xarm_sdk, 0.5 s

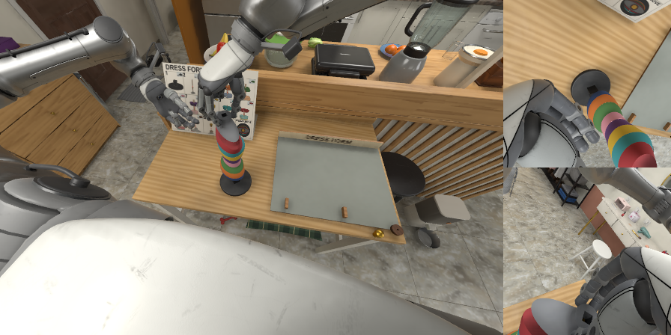R 405 184 369, 2 4 -100, -67 74 2, 27, tips 15 30 136, 26 72 137, 7 75 138, -11 43 72. L 432 315 300, -35 -93 -10, -7 -8 99, 27, tips 14 -24 135, 25 -68 137, 7 -66 137, -11 -43 72. Base. Camera 120 25 655, 49 16 -86, 31 -95 0
right.set_servo_cartesian([405.2, 183.8, 369.3, 178.9, 2.2, -138.0])
right.set_gripper_position(223)
right.move_thumb(15.1, 30.2, 135.7)
right.move_index(26.5, 72.2, 136.7)
right.move_middle(7.1, 75.1, 137.9)
right.move_ring(-10.7, 43.2, 71.8)
left.set_servo_cartesian([431.5, 314.5, 299.7, 95.8, -2.2, -20.6])
left.set_gripper_position(220)
left.move_thumb(14.1, -23.8, 134.7)
left.move_index(24.9, -67.6, 136.6)
left.move_middle(6.5, -66.1, 136.7)
left.move_ring(-10.7, -43.4, 71.6)
base.move(0.0, 0.0, 0.0)

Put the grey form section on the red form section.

right.set_servo_cartesian([405.8, 183.4, 364.5, 178.9, 2.0, -137.8])
right.set_gripper_position(102)
right.move_thumb(18.9, 50.9, 130.5)
right.move_index(24.5, 60.6, 133.6)
right.move_middle(6.8, 67.2, 135.5)
right.move_ring(-10.6, 43.3, 71.1)
left.set_servo_cartesian([431.3, 314.5, 299.8, 95.8, -2.2, -20.6])
left.set_gripper_position(221)
left.move_thumb(13.8, -24.0, 134.7)
left.move_index(24.9, -67.1, 136.6)
left.move_middle(6.5, -65.9, 136.6)
left.move_ring(-11.2, -43.4, 71.5)
base.move(0.1, -0.1, 0.0)
